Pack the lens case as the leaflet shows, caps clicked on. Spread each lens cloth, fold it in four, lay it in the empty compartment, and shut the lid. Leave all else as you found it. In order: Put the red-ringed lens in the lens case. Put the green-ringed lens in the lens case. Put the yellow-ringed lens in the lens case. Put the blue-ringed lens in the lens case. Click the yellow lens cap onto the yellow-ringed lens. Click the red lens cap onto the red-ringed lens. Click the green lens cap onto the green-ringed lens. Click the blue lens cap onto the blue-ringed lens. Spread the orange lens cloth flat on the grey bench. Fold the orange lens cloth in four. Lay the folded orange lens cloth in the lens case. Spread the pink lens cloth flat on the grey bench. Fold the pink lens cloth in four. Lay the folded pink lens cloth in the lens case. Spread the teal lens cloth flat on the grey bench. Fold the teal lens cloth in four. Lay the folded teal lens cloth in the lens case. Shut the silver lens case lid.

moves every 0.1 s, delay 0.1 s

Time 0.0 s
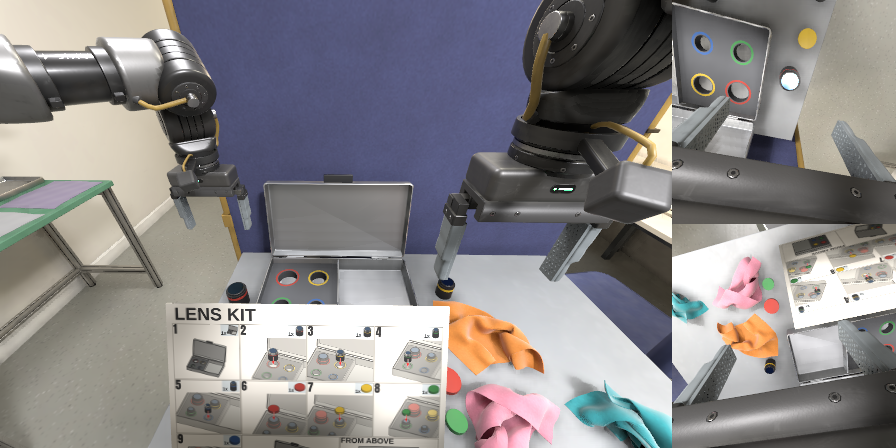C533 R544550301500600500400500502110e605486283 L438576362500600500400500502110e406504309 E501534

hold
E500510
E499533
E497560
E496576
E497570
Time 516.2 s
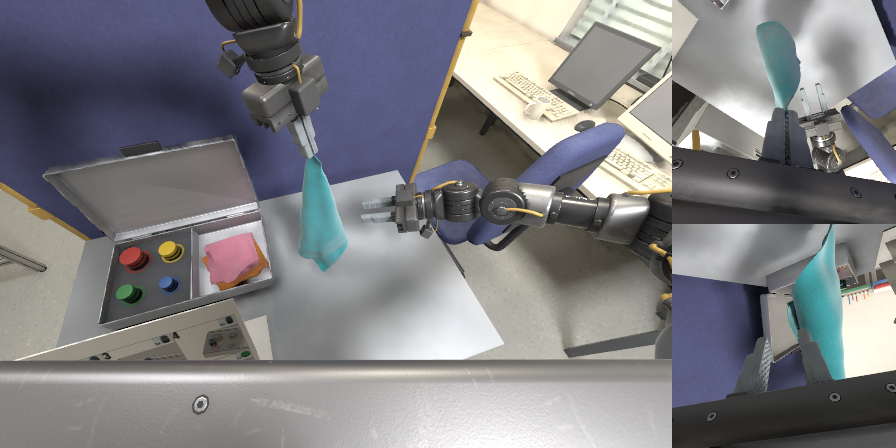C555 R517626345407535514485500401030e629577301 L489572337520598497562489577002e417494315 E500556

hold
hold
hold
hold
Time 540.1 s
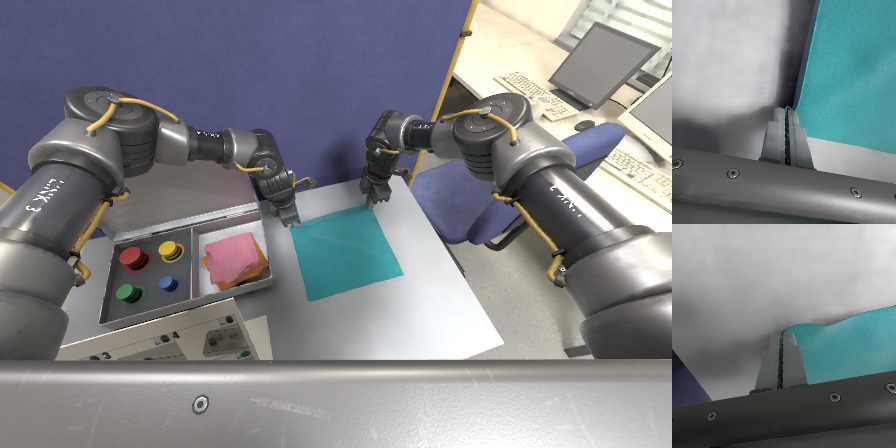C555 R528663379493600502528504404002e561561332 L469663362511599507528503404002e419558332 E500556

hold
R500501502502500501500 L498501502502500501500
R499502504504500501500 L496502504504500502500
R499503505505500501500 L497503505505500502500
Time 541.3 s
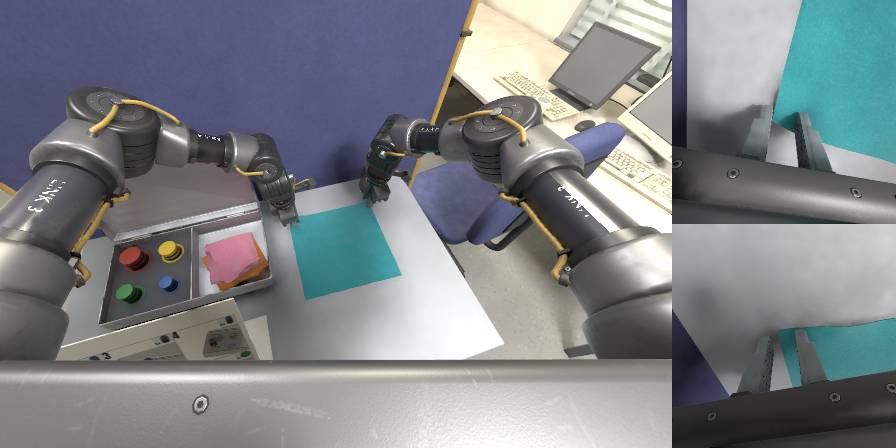C555 R526664385489598513528516405029e564563332 L467664368506598520528517406030e419558332 E500556

R497500510503500501500 L496499510502500501500
R497499509503500501500 L497499509503500501500
R498499508503500500503 L497498509503500501503
R498496507502500500500 L498496507
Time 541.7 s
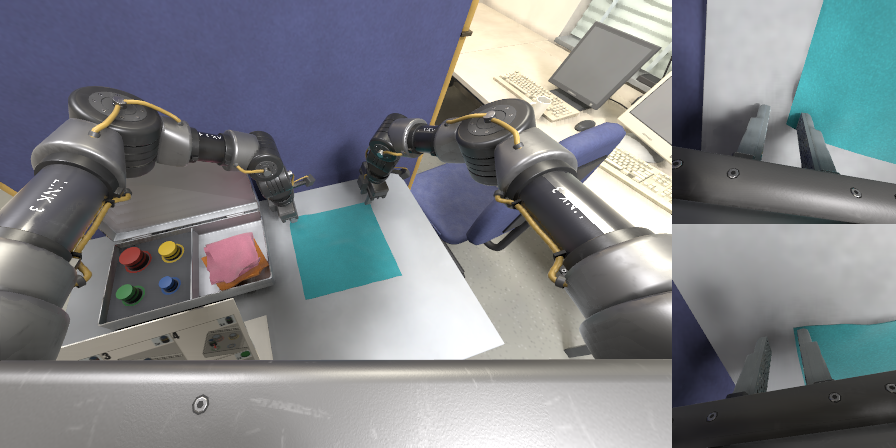C555 R525664388488598517528520406032e563563332 L466664371505597523528520406033e419558332 E500556

R498493505 L499492505
R499485503 L500485502
R500478499500500500503 L501479498500500500503
R502480493499500499500 L502481492499500500500
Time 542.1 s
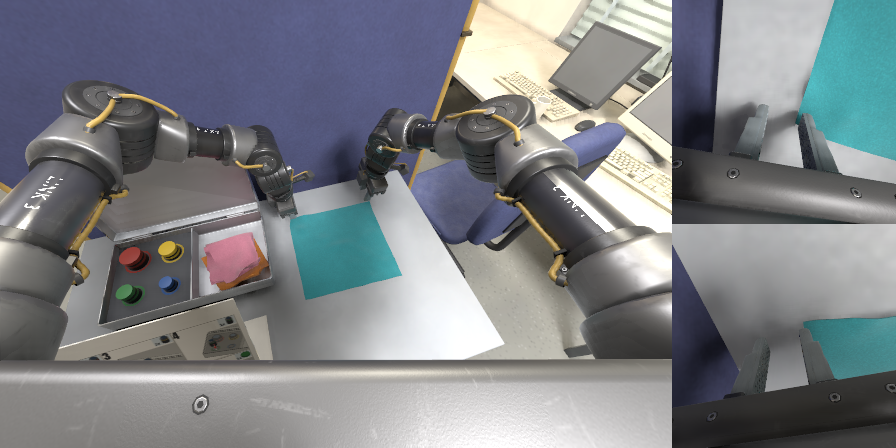C555 R525659390488598518528521406035e563560332 L466659372505597523528521406036e419555332 E500556

R505486485498500499500 L503486485498500501500
R506490477497500498500 L506490478496500501500
R508489472496500497504 L507489473495499502503e504486501
R509486468495500496500 L509487467494499502500
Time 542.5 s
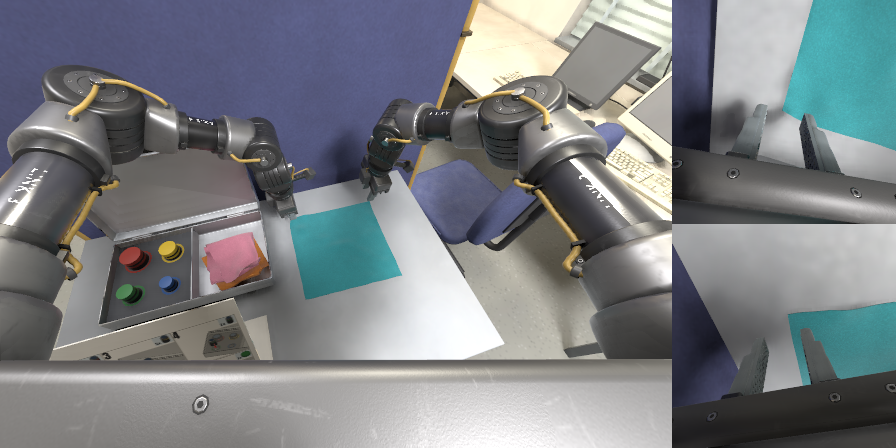C555 R526654384490598515528518406039e568556333 L467654366504598520528518406039e418552332 E500556

R510485465495501496500e516480501 L509485464493500502500
R510485463495501496500e516480499 L509485463493500502500
R510486464495500496504 L509486464493499502504
R509486468495500497500 L508487468493499502500
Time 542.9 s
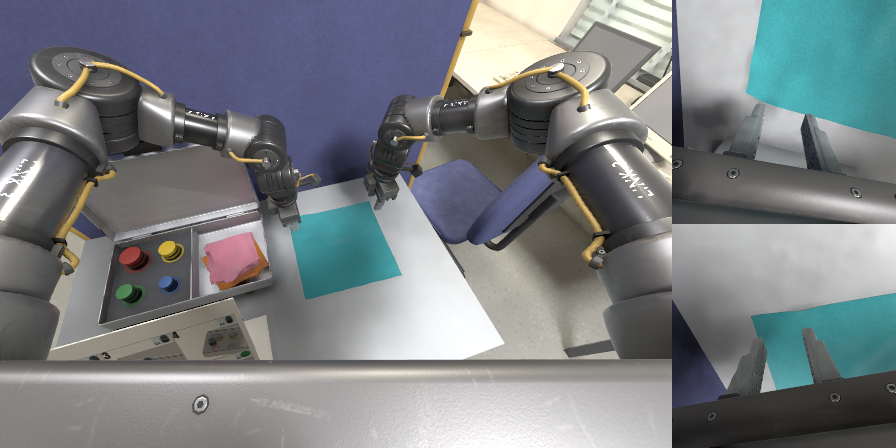C555 R530649371495599510528511405043e575548333 L470649353502599512528511405043e420547333 E500556

R508489472495500497500 L507489472494500502500
R507491478496500497500 L506491478495500502500
R504493484497500498500 L504494484
R502496491 L502497491498500501500
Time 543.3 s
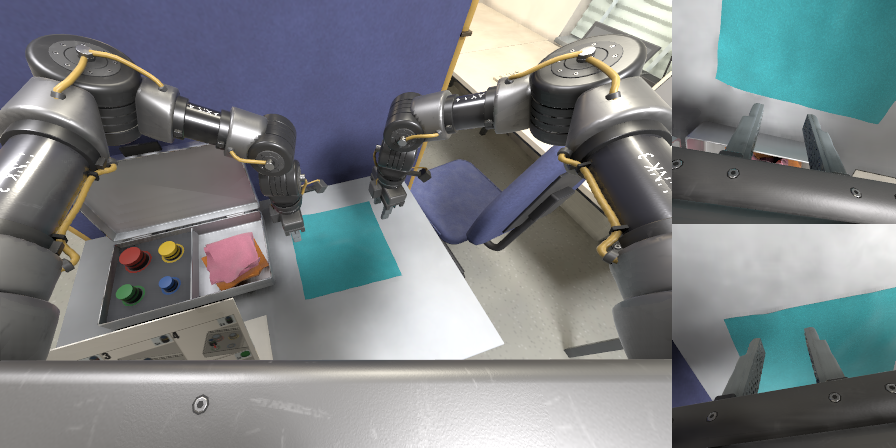C555 R533644360499600504529504404043e579543332 L473645342499600505529505404043e422543333 E500556

L501499496499500500500
L500499500
hold
hold
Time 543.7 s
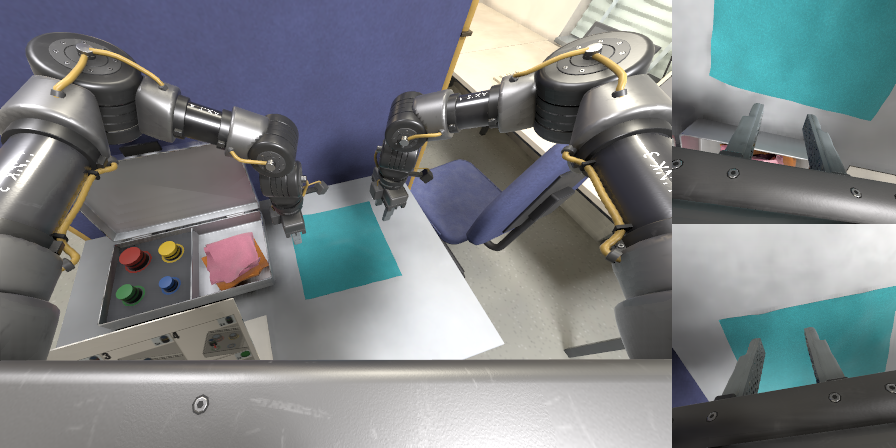C555 R533644359499600504528504404043e580543332 L473644341499600504529504404043e423543333 E500556

hold
hold
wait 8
R500505497 L500505498
R501511495499501500500 L500511496499501500500
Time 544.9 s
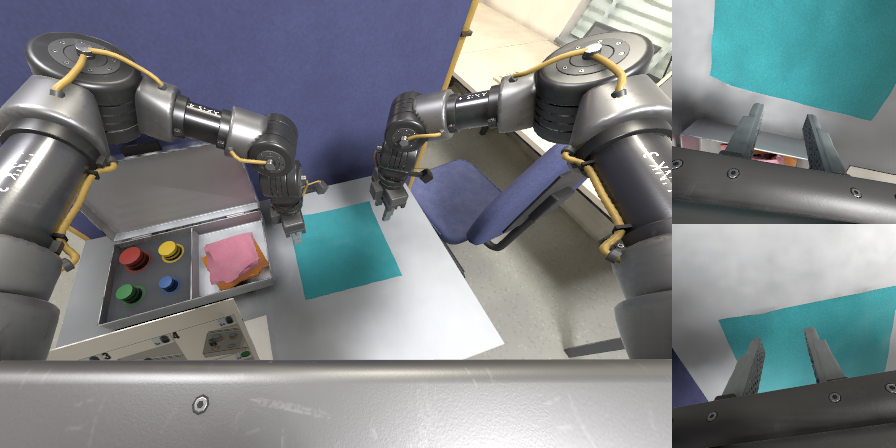C555 R533644359499600503528504404043e580543332 L473645341499600504529504404043e423543333 E500556

R502518491 L501518494
R502522491498502499500 L501522494498502499500
R502525489498502499500 L501526493498502499500
R502526490498502499500 L500526493498502500500
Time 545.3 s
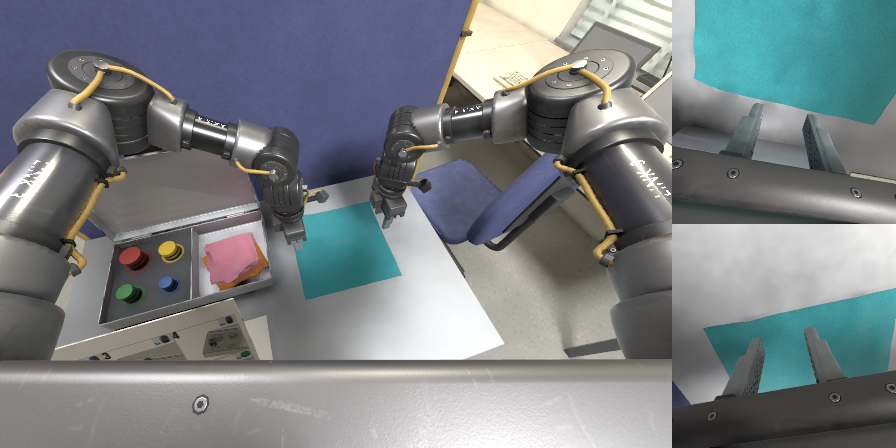C555 R534651356500600501527501404043e580547332 L473651339499600502527502404043e423548333 E500556

R502526491499502500500e498517500 L500526494499502500500
R501526493 L501525495
R501520496 L500520498
R500514499 L500514499
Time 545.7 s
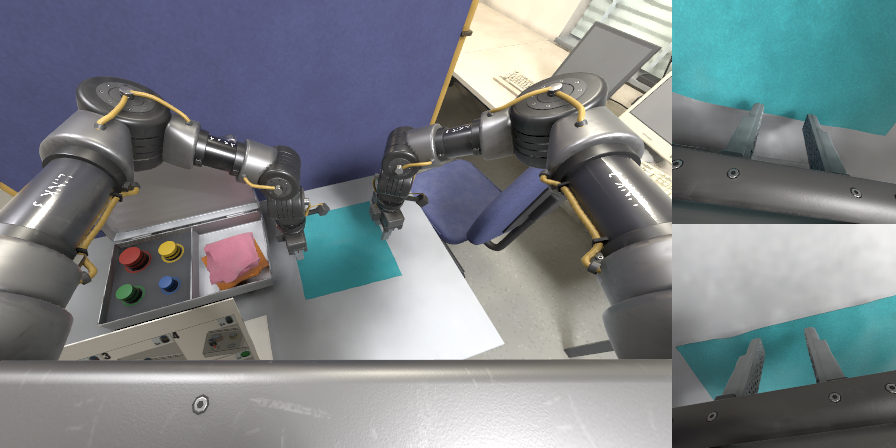C555 R534661353500600500525500403043e579554332 L474661337499600500525501403043e424556333 E500556

R500509500 L500509500
R500508500 L500508499
R500507499 L500506500
R500505499 L500505500
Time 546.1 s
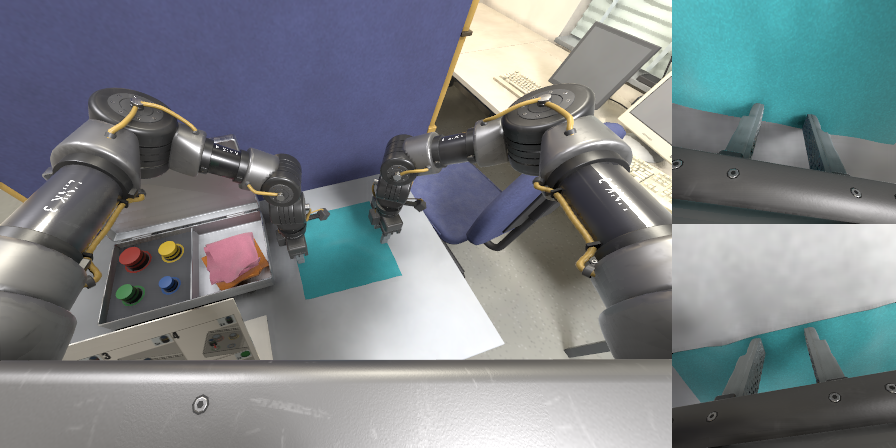C555 R534665353500600500525500403043e578558332 L474665337499600501525501403043e425559333 E500556

R500504500 L500504500
R500503500 L499504500
hold
hold
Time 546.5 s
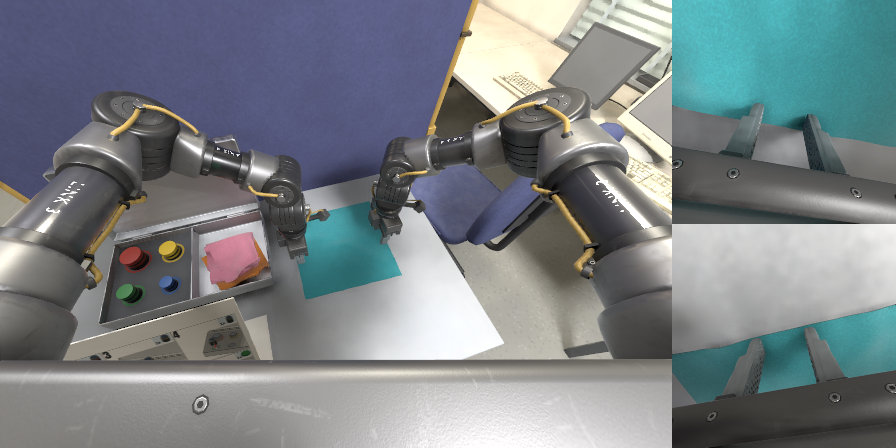C555 R534666353500600500525500403043e578559332 L474666338500600501525501403043e425560333 E500556

R500503500499500500493 L500504500500500500493
hold
R500503500500500500500
hold
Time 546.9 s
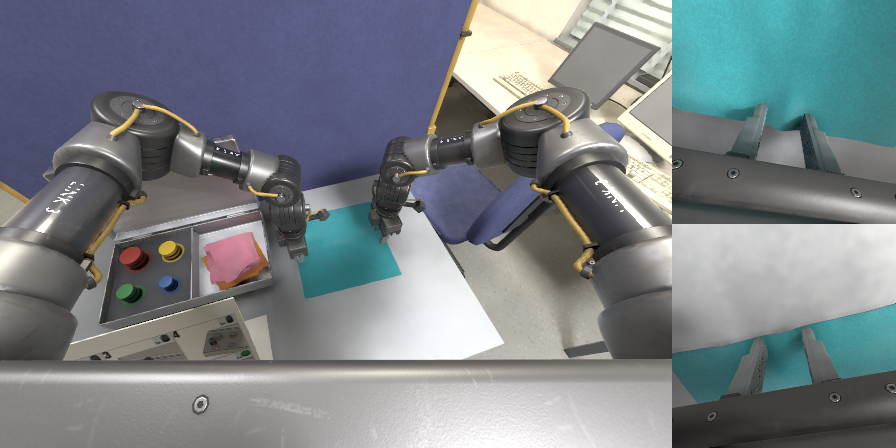C555 R534666353500600500525500403037e578559332 L474666337500600500525500403037e425560333 E500556

hold
R500503500500500500495 L499504500500500500495
R500502501 L499503500
R500502501
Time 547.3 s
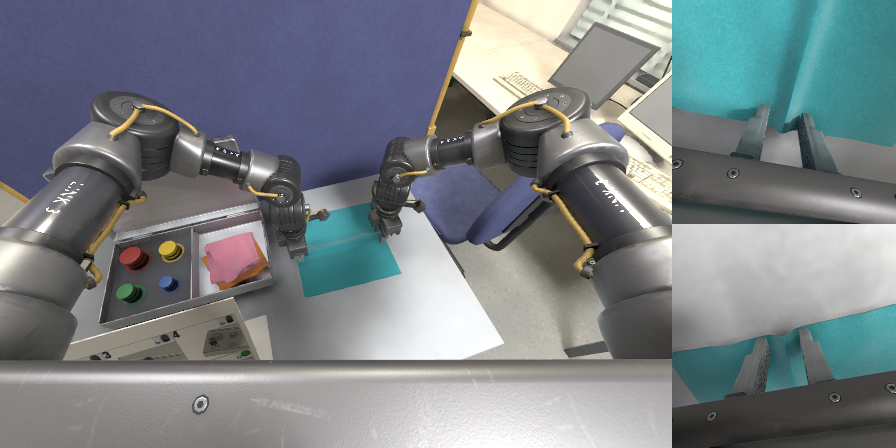C555 R534666353500600500525500403032e578559332 L474666337500600500525500403032e425560333 E500556

hold
R500502501500500500494 L499503501500500501494
hold
hold
L499504500500500500500
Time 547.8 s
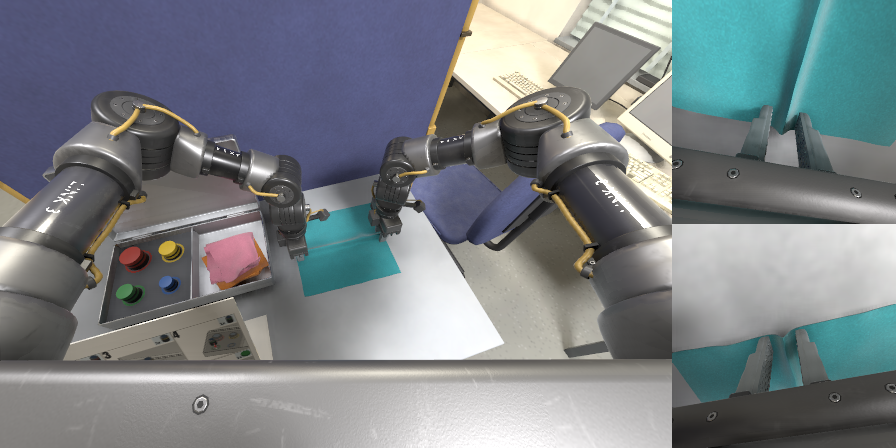C555 R534666353500600500525500403026e578559332 L474666337499600500525500403026e425560333 E500556

R500503501500500500494 L499504500500500500494
hold
R500502500
hold
L499503500
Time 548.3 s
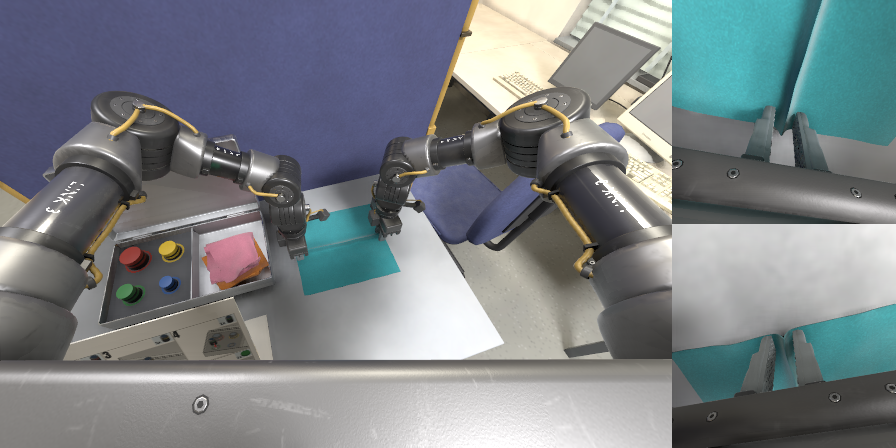C555 R534666353500600500525500403020e578559332 L474666337500600500525500403020e425560333 E500556

hold
R500502500500500500495 L499503500500500500494
hold
L499504500
R500503501
hold
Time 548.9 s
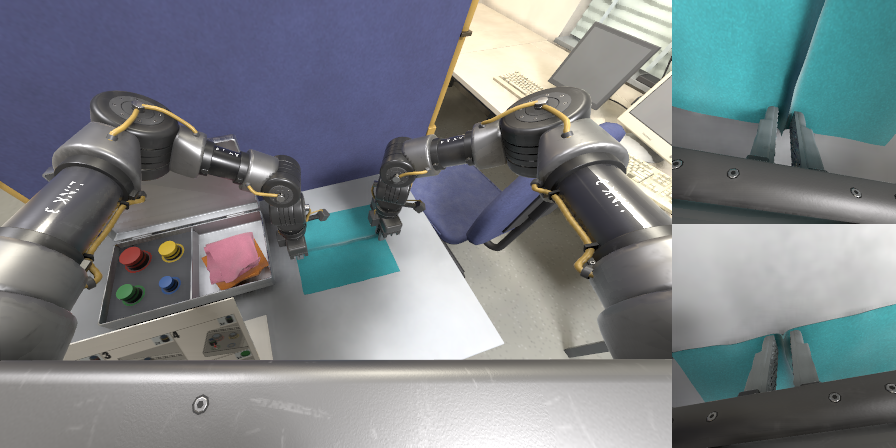C555 R534666353500600500525500403015e578559332 L474666337500600500525500403015e425560333 E500556

hold
R500502501499500500494 L500503500500500500495
hold
R500502501500500500497 L500503500500500500497
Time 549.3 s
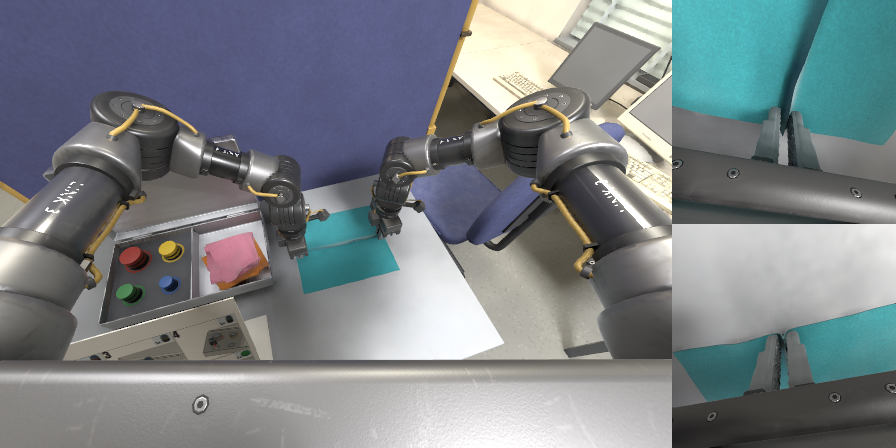C555 R534666353500600500525500403009e578559332 L474666337500600501525501403010e425560333 E500556

L500502500
R501501500500500500504 L500502500500500500503
hold
R500501501500500500495 L499502501500500500495
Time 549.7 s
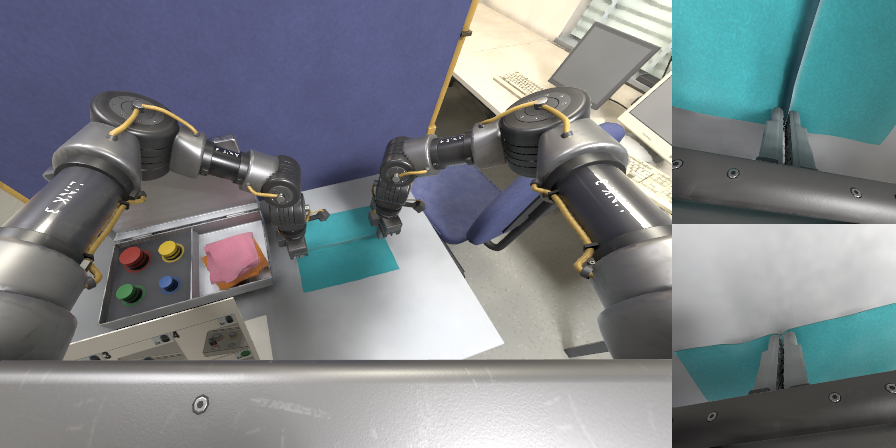C555 R534666353500600500525500403004e578559332 L474666337500600501525501403005e425560333 E500556

R500500501
L499501500
hold
L500500500
R500499500
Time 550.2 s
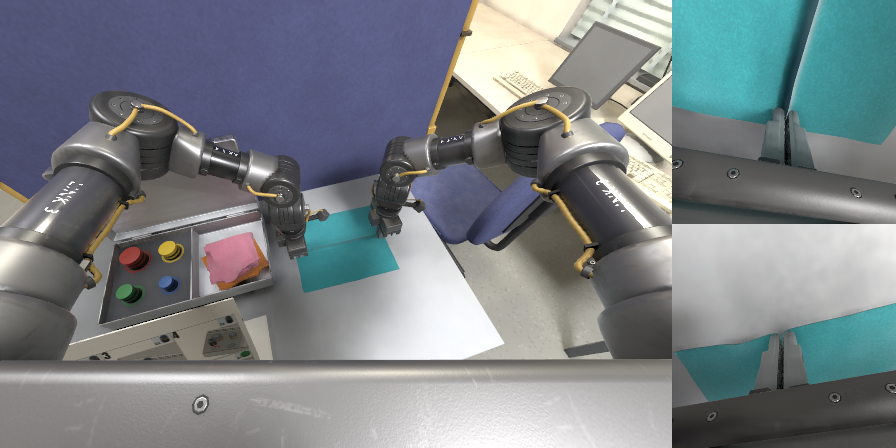C555 R534666353500600500525500403002e578559332 L474666337500600501525501403002e424560332 E500556

hold
hold
hold
R500495501 L500495500e502493501
R500489502 L499489500500499500500
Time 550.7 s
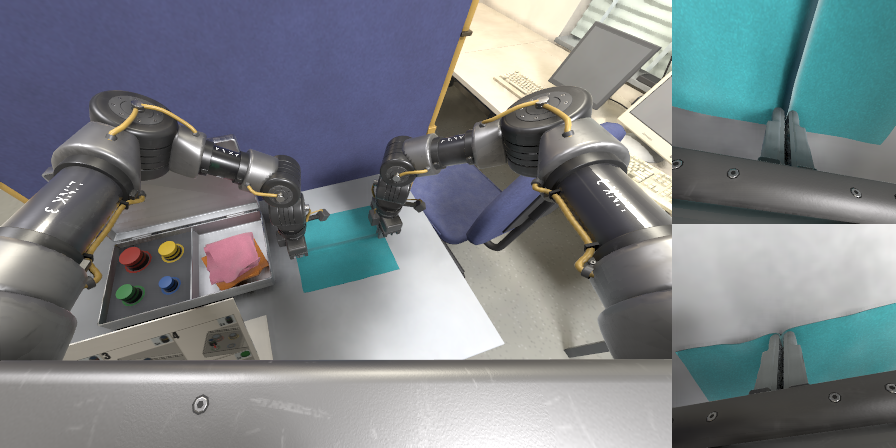C555 R534665353500600500525500403002e578558331 L474666337500600501525501403002e425559332 E500556

R499481502500499500500 L499481501
R499476502 L499476500500499500500
R497472505500498500500 L499473500500498501500
R496473507500497500500 L498473500500497501500
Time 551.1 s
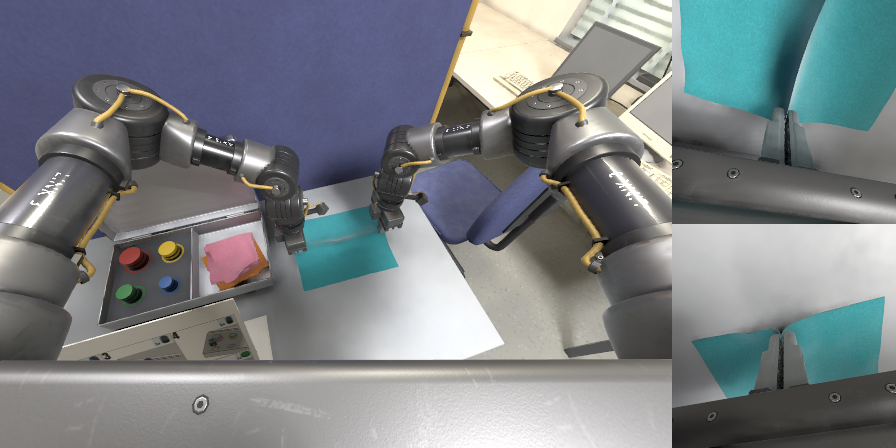C555 R534657354500600500526500404002e579552332 L473657337500600501527501404002e423553333 E500556

R494474509501495500500e495478502 L498474501501495501500
R493476511502494500500 L497475500501494500500
R491475513502494501500 L497475499502494500500
R491476513502494501500 L496477499502494501500
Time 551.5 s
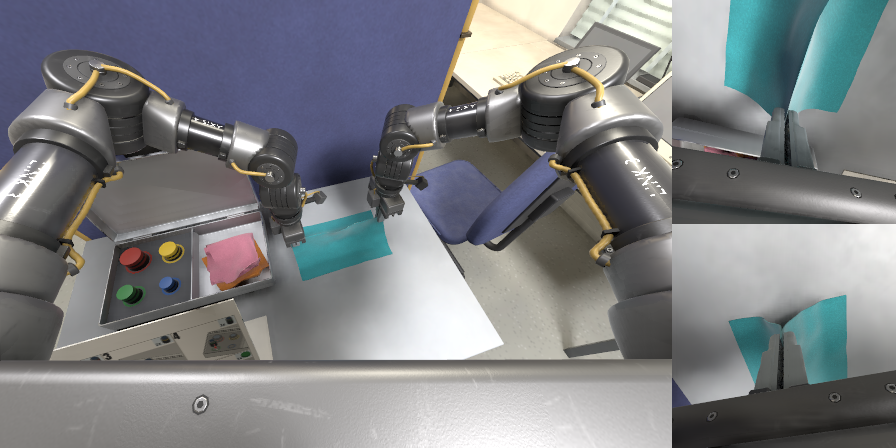C555 R531648358500600502533502406002e577545332 L472648337499600502533502406002e421546333 E500556

R491476514502493501500 L497477500502493501500
R491478515502493501500 L497478500502493501500
R489482517502492501500 L496481501502492501500
R485484518502491501500 L495485501502491501500
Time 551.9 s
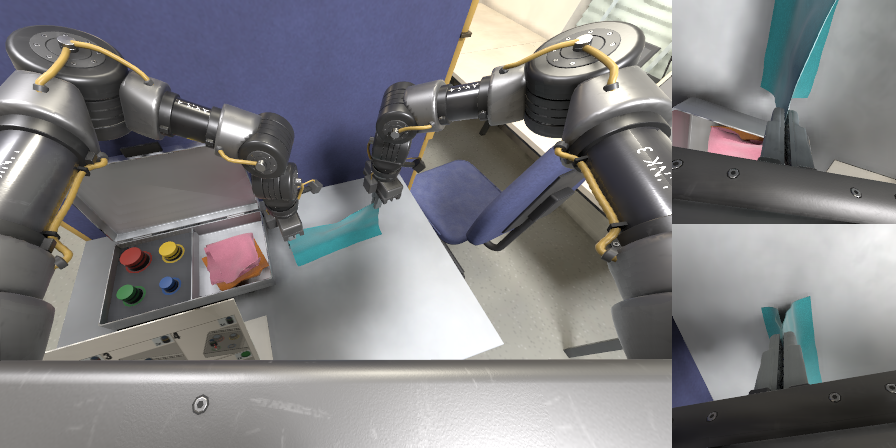C555 R527639364498600504542505409002e574540332 L471639337498600505542506409002e420540332 E500556

R483488519502490501500 L495488501501490501500
R482489520502490501500 L494490501501490501500
R482491520502489501500 L494490501501489502500
R482490520502489501500 L494490501502489501500
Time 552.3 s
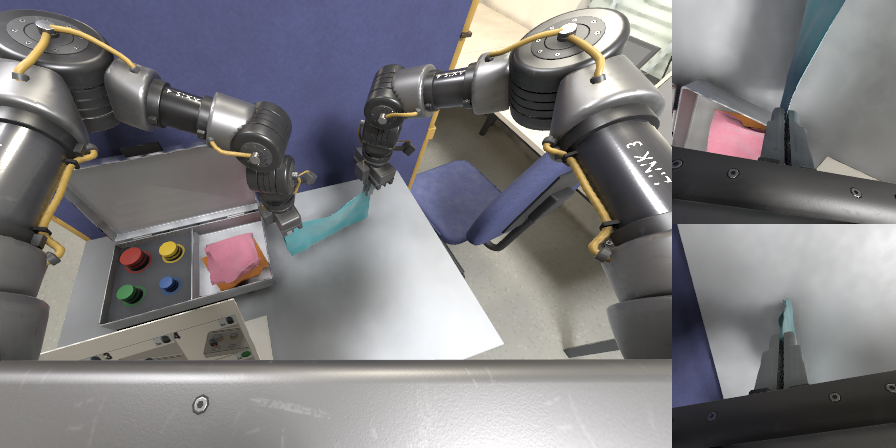C555 R521635372496600506554507416002e567538332 L469635338495600507554508416002e419537332 E500556

R482490520502489501500 L495490501502490501500
R483490520502490501500 L495491501502490501500
R486493515502492501500 L496493501501492501500
R491496510501495501500 L498495501500495501500
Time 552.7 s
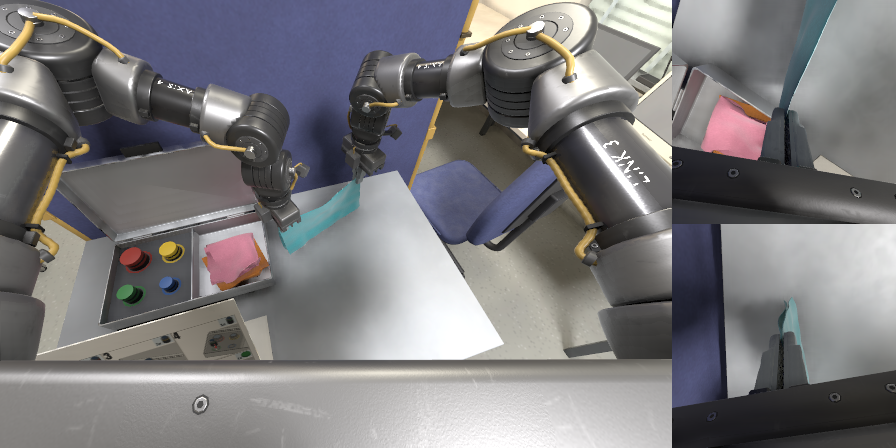C555 R515631378494600507564510423002e560537332 L467632338493599508563510423002e418535331 E500556

R496498505 L499497501500497501500
hold
hold
hold
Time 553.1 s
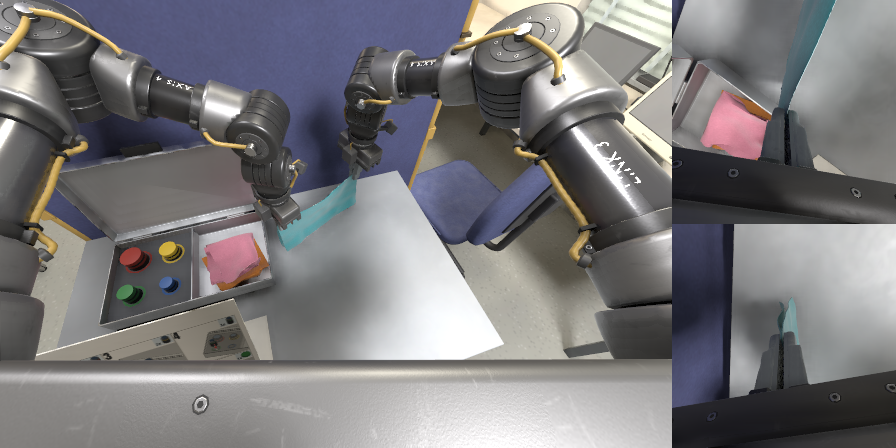C555 R513631380493599508566510425002e557537332 L466631338492599508566511426002e418534331 E500556

hold
hold
hold
hold
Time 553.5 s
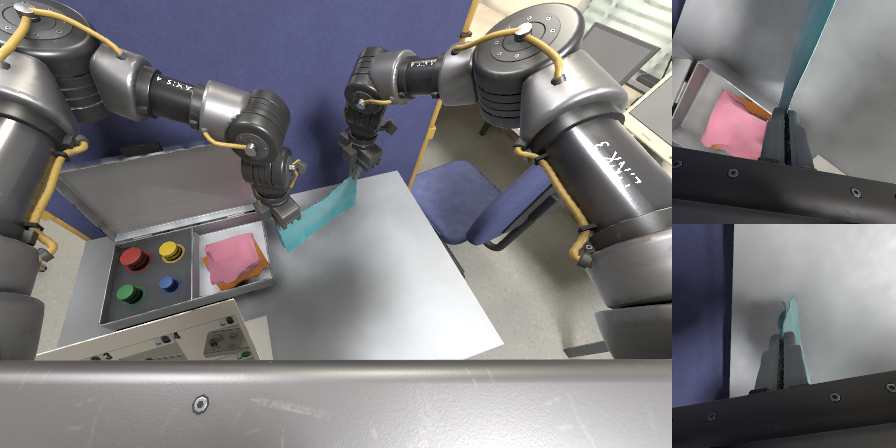C555 R513631380493599508566510425002e557537332 L467631338492599508566511426002e419534331 E500556

hold
hold
hold
hold
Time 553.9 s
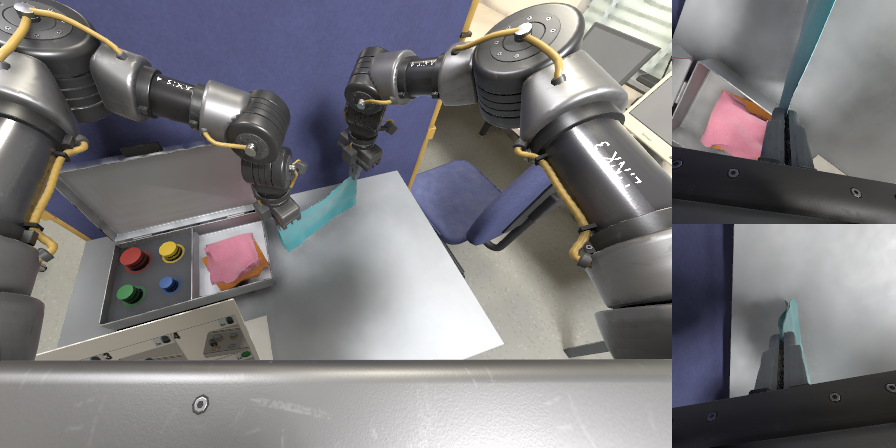C555 R513631380493599508566510425002e557537332 L467631338492599508566511426002e419534331 E500556

hold
hold
hold
hold
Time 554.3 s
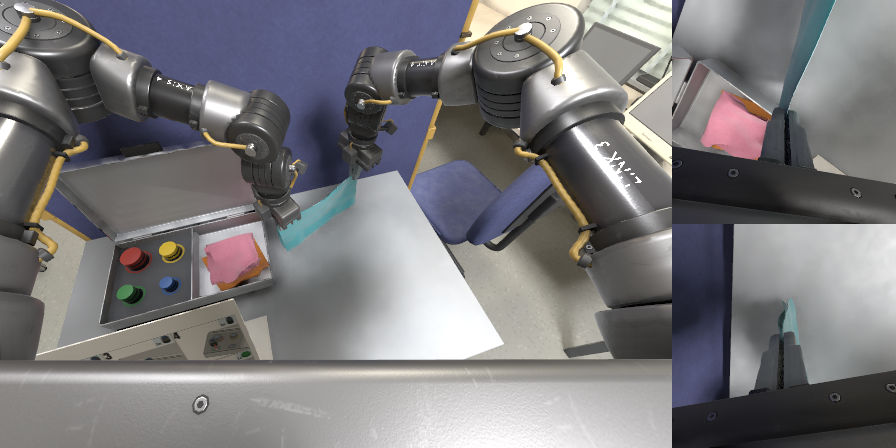C555 R513631380493599508566510425002e557537332 L466631338492599508566511426002e419534331 E500556

hold
hold
hold
hold
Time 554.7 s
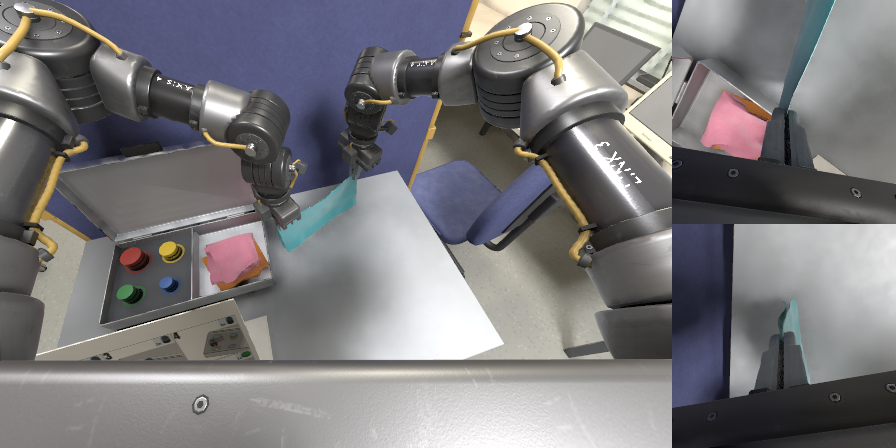C555 R513631380493599508566510425002e557537332 L466631338492599508566511426002e419534331 E500556

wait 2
R501504498501500501500 L501504498501500500500
R503509496502500502500 L503508496503500501500
R508513492503500502500 L507512491503500502500
R512513489503500502500e525500501 L511513488503500503500e525505503
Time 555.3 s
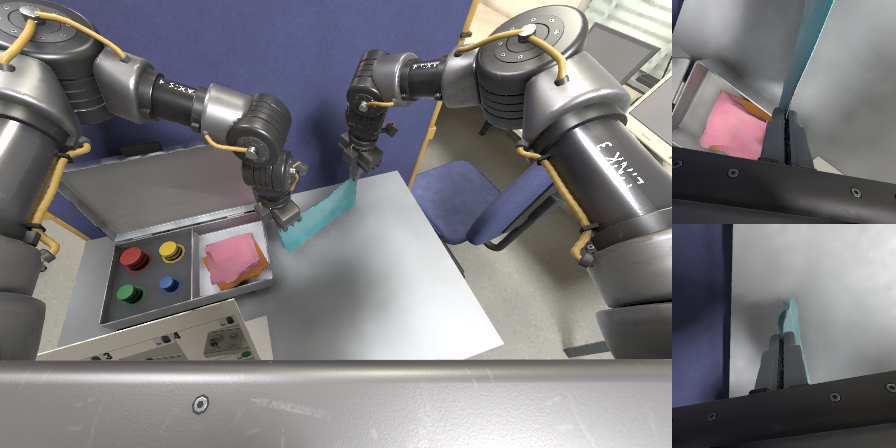C555 R514633379492599509566513426002e561538332 L467633338492599510566513426002e421536332 E500556

R514512485503500502500 L515513484502500503500e531500503
R515511483502500502500 L515511483502500502500e532496502
R515510482501499502500 L515510483502500502500e530500502
R514511483501499502500 L514511483502500502500e527506502
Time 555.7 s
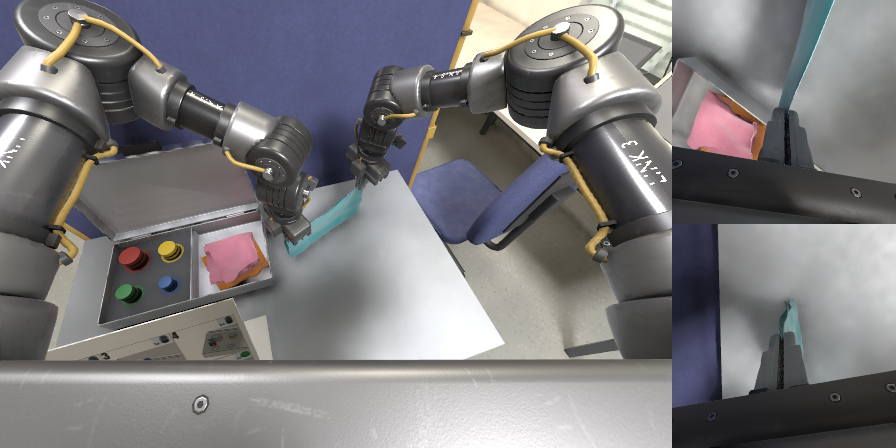C555 R519637374489599513565517426002e571538332 L472637332488598513566518427002e433535333 E500556

R514513484502500502500 L514513484502500502500e528511501
R514514485502500502500 L514514485502500502500
R514514485502500502500 L514514486502500502500
R513515485502500502500 L513515486502500502500
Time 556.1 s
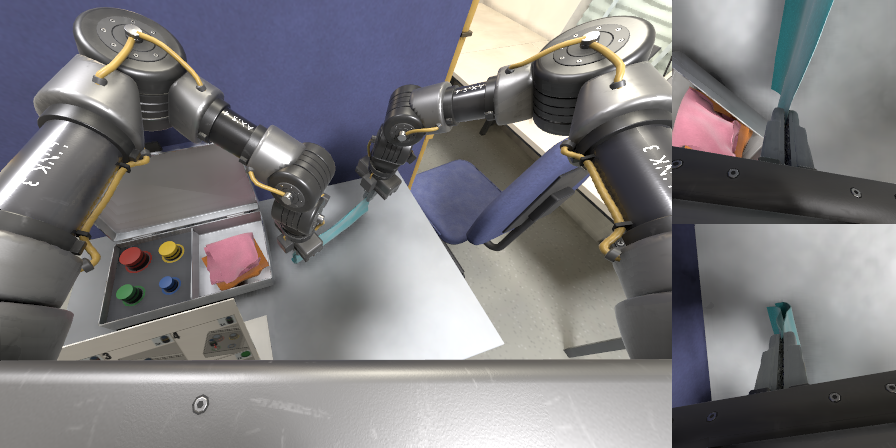C555 R525642367487598515565520427002e581541331 L478642325486598516565521427002e444540333 E500556

R512516486502500502500 L512516486502500502500
R512517487502500502500 L512517486502500501500
R512517487 L512517486502500501500
R512517486502500501500 L512517487502500501500
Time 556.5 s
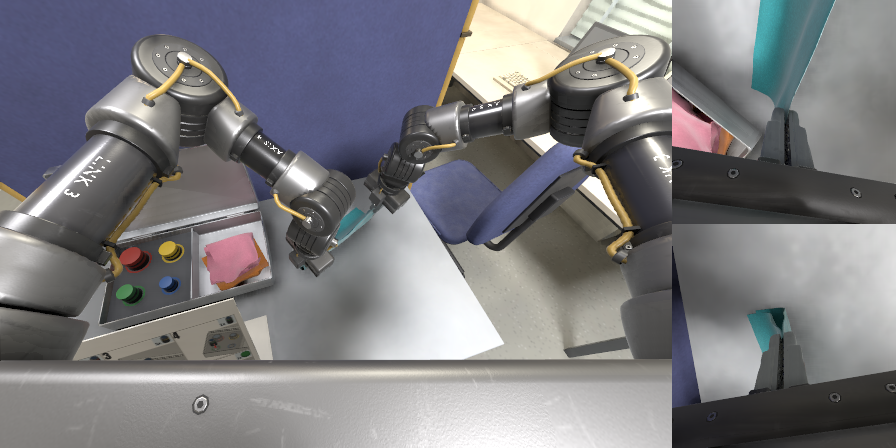C555 R529649362484597518564524427002e588545330 L483649320484597518565524428002e453546332 E500556

R512517487502500501500 L512518487502500502500
R512518486 L512518487
R512517487501500502500e519516494 L512518487501500501500
R511518486501500502500e522522492 L511518487501500501500
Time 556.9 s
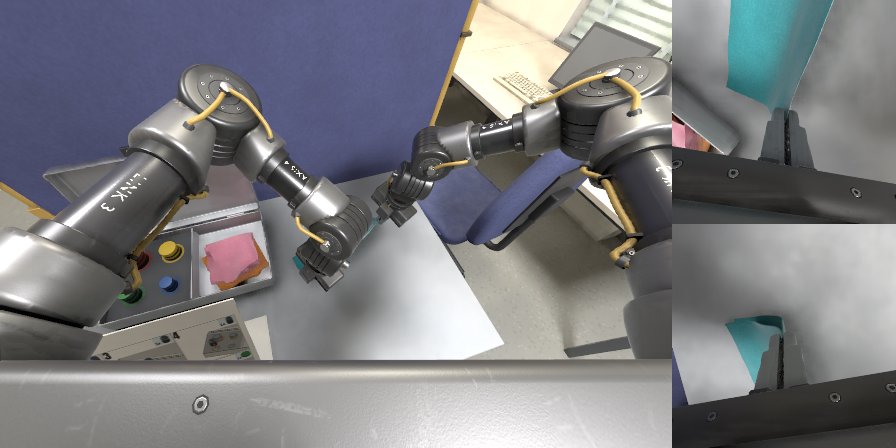C555 R534654358483597520564526428002e592549329 L487655316482596520564527428002e460552330 E500556

R511518487e520522492 L511518487502500501500
R512517487501500501500e515517493 L511517487
R509513490e510511495 L509513489501500501500
R506508493501500501500 L505509493
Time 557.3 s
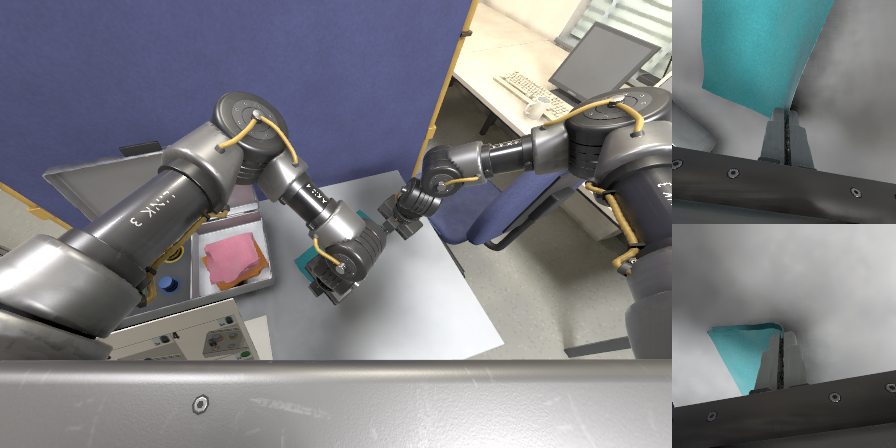C555 R539662352481596521563528428002e600557326 L491662310481596522564529429002e470560326 E500556

R502504497
hold
L500500500
hold
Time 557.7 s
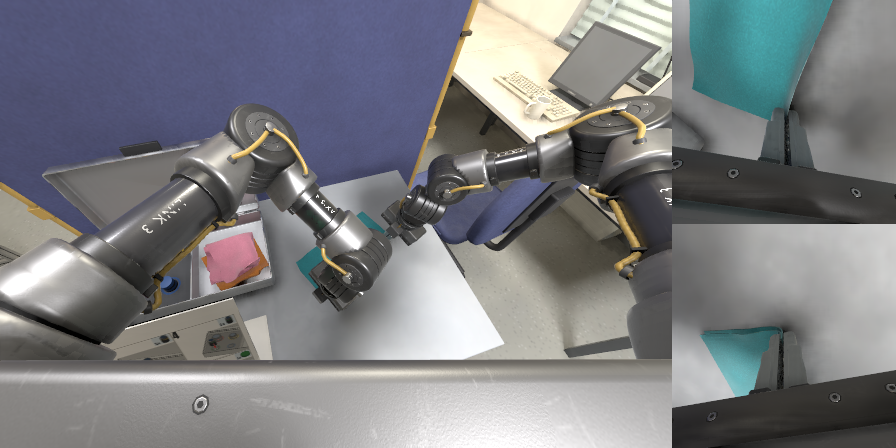C555 R540663351481596522563529428002e601558325 L492664309480596522563530429002e471561325 E500556

R500500499
hold
R501502499 L501501499
R502502498500500500515 L502502498500500500515
R503503497500500500506 L503503496500500500506
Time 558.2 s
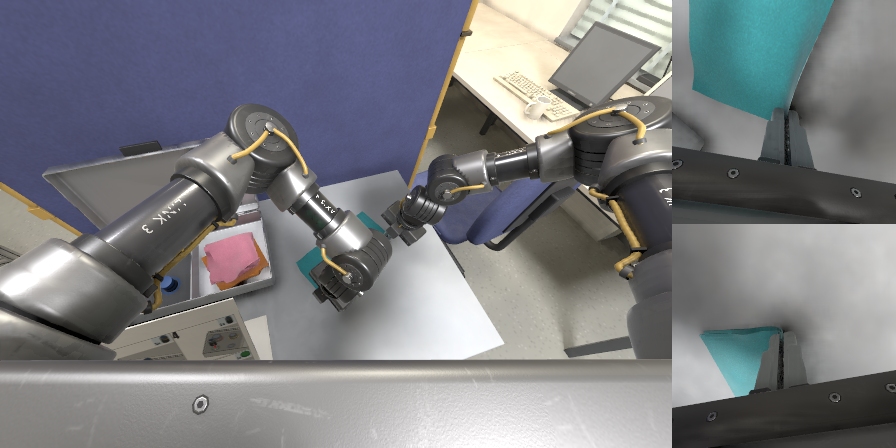C555 R540664350481596521563529428002e601559325 L493664309480596522563529429002e471562325 E500556

R504503496501500500512 L504502495500500500513
R505503495 L504502494
R505502494500500500515 L505501494500500500513
R505502493 L505501494499500499500
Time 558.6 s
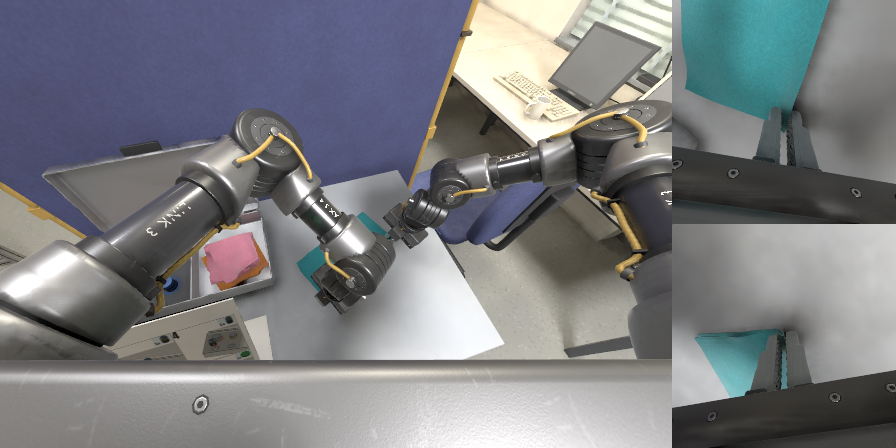C555 R541665349481596522563530428017e603559324 L494665307480595522563530429020e473563324 E500556

R506502492500500499504 L506502493
R507503492 L505502493499500499503
R508504491 L505502493499500499504
R508504491499499500500 L505502493498500498500
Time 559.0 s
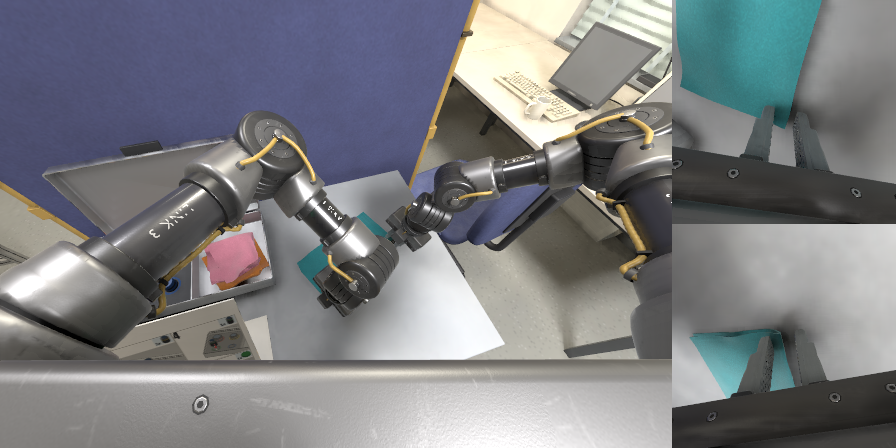C555 R543665347481595523563530428024e605560323 L496665306481596522564529429022e475563324 E500556

R508502491498499499503 L505500494497500498505
R507499493 L504497495497500498500
R505492495497500497505 L502491498497500497503
R501483499495500496500 L500482500496500496500
